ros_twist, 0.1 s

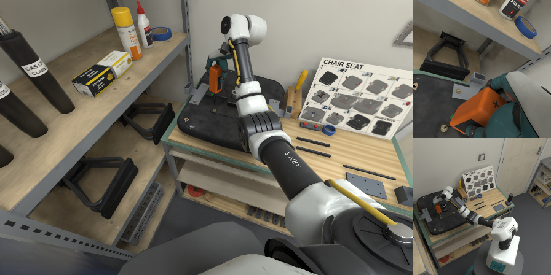R 662 -288 273, 0 3 -100, 88 47 1, 36, tips 18 20 124, 24 71 126, 5 70 125, -11 43 56, -22 42 51. Base. Head -20 50. Camera 77 -31 676, 59 -22 -78, -34 -94 0

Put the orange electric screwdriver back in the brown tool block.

twist: {linear: {x: -0.007, y: 0.006, z: 0.054}, angular: {x: 0.00, y: 0.00, z: 0.00}}
gripper: {position: 0.021}
thumb: {thumb_x: -0.009, thumb_y: 0.000, thumb_z: 0.000}
index: {index_x: 0.003, index_y: -0.013, index_z: -0.002}
middle: {middle_x: -0.002, middle_y: -0.001, middle_z: 0.011}
ring: {ring_x: 0.000, ring_y: 0.000, ring_z: 0.000}
little: {little_x: 0.000, little_y: 0.000, little_z: 0.000}
cmd_vel: {linear: {x: 0.000, y: 0.000}, angular: {z: 0.00}}
head: {pan: 0.00, tilt: 0.00}
